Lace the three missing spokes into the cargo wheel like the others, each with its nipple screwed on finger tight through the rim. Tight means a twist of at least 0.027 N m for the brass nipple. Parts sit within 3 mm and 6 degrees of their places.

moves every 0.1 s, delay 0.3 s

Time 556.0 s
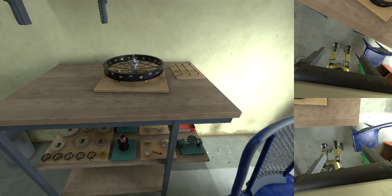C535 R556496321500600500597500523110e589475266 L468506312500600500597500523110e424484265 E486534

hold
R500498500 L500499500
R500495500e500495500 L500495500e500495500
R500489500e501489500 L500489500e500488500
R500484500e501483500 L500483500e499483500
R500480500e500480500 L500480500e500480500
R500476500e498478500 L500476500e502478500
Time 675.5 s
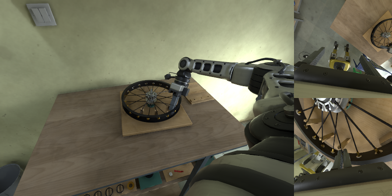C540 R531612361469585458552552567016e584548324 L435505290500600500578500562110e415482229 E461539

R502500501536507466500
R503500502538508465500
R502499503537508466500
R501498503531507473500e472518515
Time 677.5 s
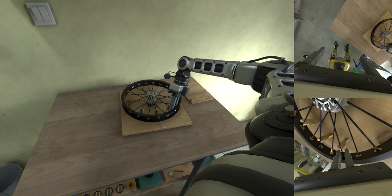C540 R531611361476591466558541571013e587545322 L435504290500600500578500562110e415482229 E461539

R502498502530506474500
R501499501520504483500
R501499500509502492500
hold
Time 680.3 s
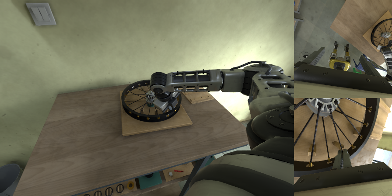C540 R532611363533591526566458562004e582548326 L435504290500600500578500562110e415482230 E461539

R500500498469494530500
R500500498476495523514
R500501499493498507508
R501502500510502491500
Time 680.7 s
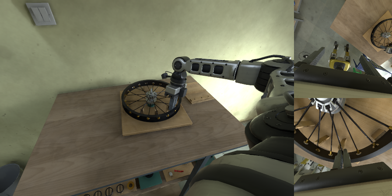C540 R531611362483595474562530572004e587545322 L435504290500600500578500562110e415482230 E461539

R501501501524505478500
R502500501532506470500
R502500502536507466500
R502500502538508464500
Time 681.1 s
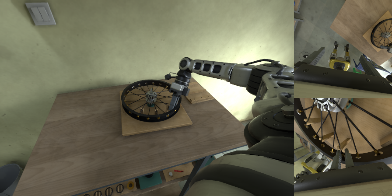C540 R531612361470586459553551568012e586547323 L435504290500600500578500562110e415482229 E461539

R502499503537508467500e474516514
R501498503530506474500
R500500501516503487488
R500500500497500503500
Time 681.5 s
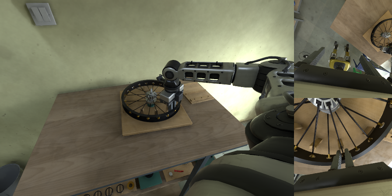C540 R532612362520597512569478569012e585546324 L435504290500600500578500562110e415482230 E461539

R500502499479496518500
R500503498467493528500
R499502497462492534500
R499501497462493536500
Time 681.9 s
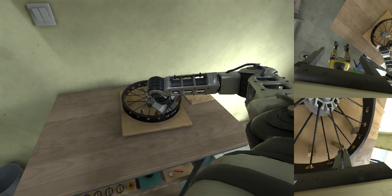C540 R532612362539586532564449557005e580550327 L435505290500600500578500562110e415482229 E461539

R499500498464494534500
R499500499470494528500
R499500499479496520515
R500500500496499504508
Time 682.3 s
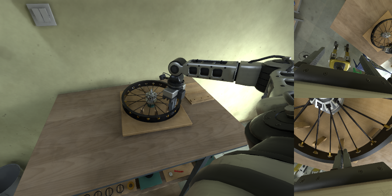C540 R531612362493599485566516574004e588545322 L435505290500600500578500562110e415482230 E461539

R501501501513502488500
R502500501526505476500
R502500501533507469500
R502501501537508465500
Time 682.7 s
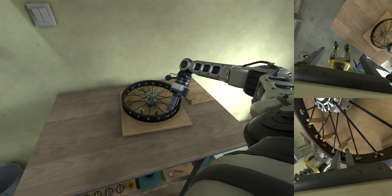C540 R531612361469585457552553567012e584549324 L435505290500600500578500562110e414482229 E461539

R503500502539508464500
R501498503535507469500e474517514
R501497502528506476488e472517514
R500499501512502489500
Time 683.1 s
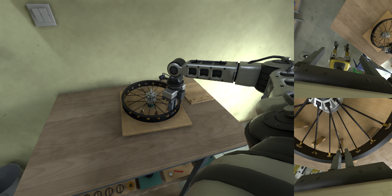C540 R532612362502600493568503573013e587545323 L435505290500600500578500562110e414482230 E461539

R499501500493498506500
R499503499477496520500
R499503498466493530500
R498502497461492535500
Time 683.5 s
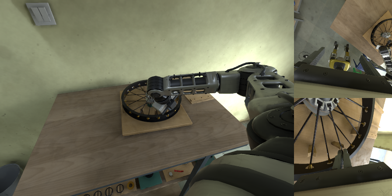C540 R532611362543584535563445555005e578550327 L435504290500600500578500562110e415482230 E461539

R498501498462493535500
R498500498466493533500
R498499499472494527500
R498499500480496520500
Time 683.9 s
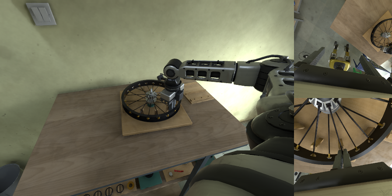C540 R532611362503600495568501573004e588544323 L435504290500600500578500562110e415482230 E461539

R499499500490498510500
R499500500497500503500
hold
hold
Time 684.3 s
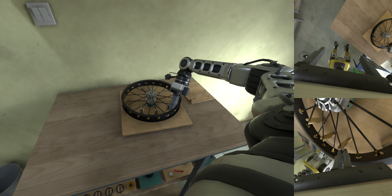C540 R531611361467582454550557566004e583549325 L435504290500600500578500562110e415482230 E461539

hold
R500501501509502492514
R501501501519504483508
R502501500527505474500
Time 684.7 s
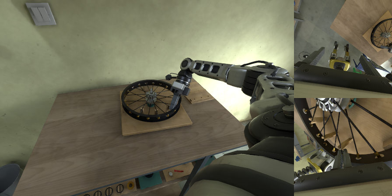C540 R531611361465580452548560564004e582550325 L435504290500600500578500562110e415482230 E461539

R502501501532506469500
R502501503536507466500
R503500504539508465500
R502498503536507469500e474515514
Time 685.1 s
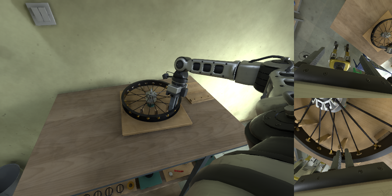C540 R531611361490598481564521574012e587545322 L435504290500600500578500562110e415482230 E461539

R500497502528506476488
R500498502512503490500
R500501500493499506500
R500503499477495520500
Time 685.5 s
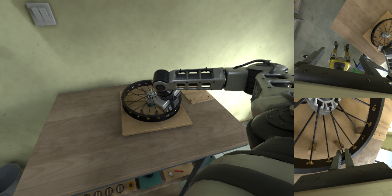C540 R532612362533591526566458562012e582548326 L435504290500600500578500562110e415482230 E461539

R500503497466493530500
R499503497462493534500
R499502497462493535500
R499501497465493533500
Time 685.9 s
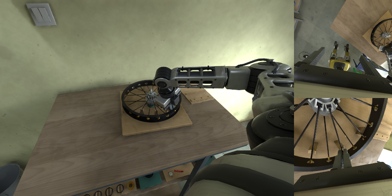C540 R532612363529593522568464564004e583547325 L435504290500600500578500562110e415482230 E461539

R499501498472494527500
R499500499482496517514
R500501500500500501508
R501502500516503485500
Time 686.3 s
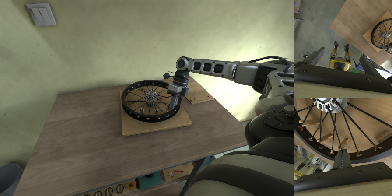C540 R531611362479593470560537571004e587545323 L435504290500600500578500562110e415482230 E461539

R502502500527505473500
R502501501534507468500
R502500502537508465500
R502499504539508464500
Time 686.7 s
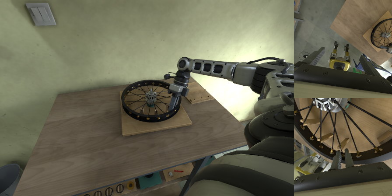C540 R531612361476591466557542570012e586546323 L435504290500600500578500562110e415482229 E461539

R501497504534507470500e472516515
R500497502526505478488
R500499501508502493500
R500501499489498509500
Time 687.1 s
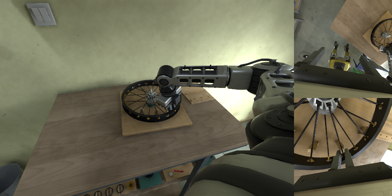C540 R532612362525595517568470567012e584547325 L435504290500600500578500562110e415482230 E461539

R501503498474495523500
R501502497465493531500
R500501497461492535500
R500501498462493535500
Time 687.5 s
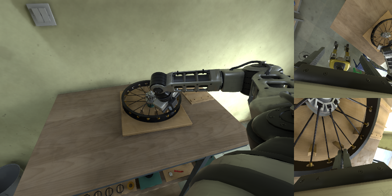C540 R532612362532591525567459562004e580549327 L435505290500600500578500562110e415482230 E461539

R499499498466494532500
R499499498473495526500
R500500499486497514514
R501500500503500497508
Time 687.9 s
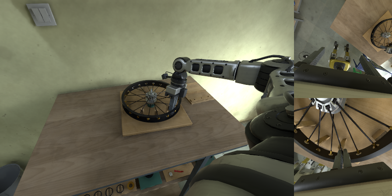C540 R531612362488597479564524573004e588544322 L435505290500600500578500562110e415482229 E461539

R501500500518503482500
R501501501529506472500
R501502502535507467500
R502501503538507465500
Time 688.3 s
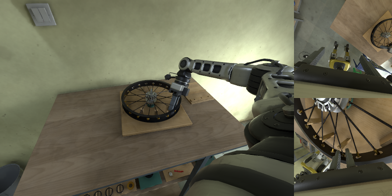C540 R531612361474589462556546569012e585548324 L435505290500600500578500562110e414482229 E461539

R502499503539508466500
R501498503533507472500
R501498502523505480488
R500500501504501496500
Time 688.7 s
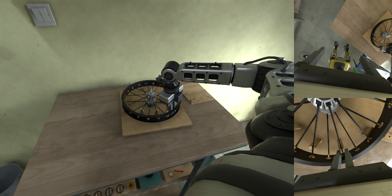C540 R532612362521597513568476569012e586545323 L435505290500600500578500562110e415482230 E461539

R500501499486497512500
R500503498472494525500
R499503497464493532500
R499502497461492535500
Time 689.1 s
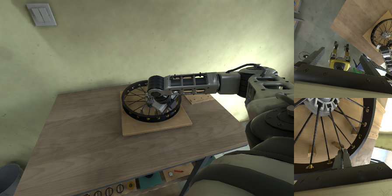C540 R532612363541585533564447556005e579551327 L435505290500600500578500562110e415482229 E461539

R499501498462493535500
R499500499468494531500
R499500498475495525514
R499500499489498511508
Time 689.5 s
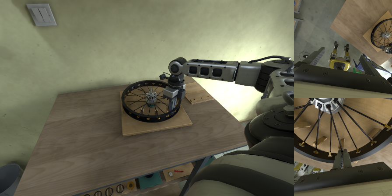C540 R531612362492598483565518574004e588545322 L435505290500600500578500562110e414482230 E461539

R500501500507501494500
R502501501522504479500
R502501500531506471500
R502501501536507467500
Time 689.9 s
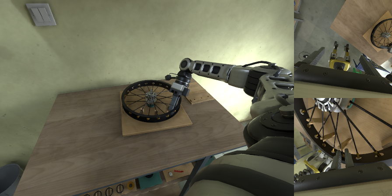C540 R531612361469585457552553567012e584549324 L435505290500600500578500562110e414482229 E461539

R502501502538508465500
R501499503537508466500
R500497503531507472500
R499501501521505481500e474517511
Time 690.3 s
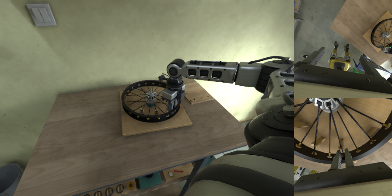C540 R532613362510599503569491572012e588545322 L435505290500600500578500562110e415482230 E461539

R500500501511503490500
hold
hold
hold
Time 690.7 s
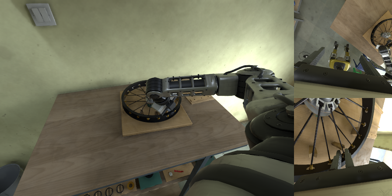C540 R532612362543583536563444554012e578553327 L435505290500600500578500562110e415482229 E461539

hold
hold
R500501500
hold
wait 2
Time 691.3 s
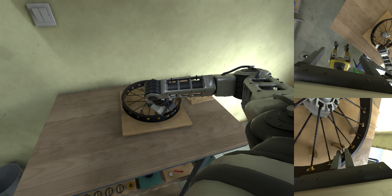C540 R532612363546580538561440552012e576553328 L435505290500600500578500562110e415482229 E461539

R500500500491498508488
R500501499481496517500
R500502498471494526500
R499503496464493532500
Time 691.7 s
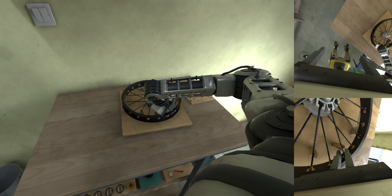C540 R532612362545582536562442553013e576553328 L435505290500600500578500562110e415482229 E461539

R499502496462492535500
R499501497462492535500
R499500498467494531500
R499500498475495524514
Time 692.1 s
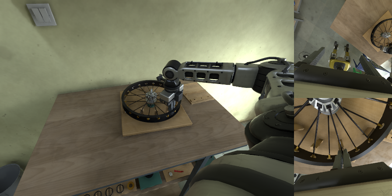C540 R531612362505600497569499573004e587546323 L435505290500600500578500562110e415482230 E461539

R500500499490497510508
R501500500507501494500
R502500500521505480500
R502501500530506471500
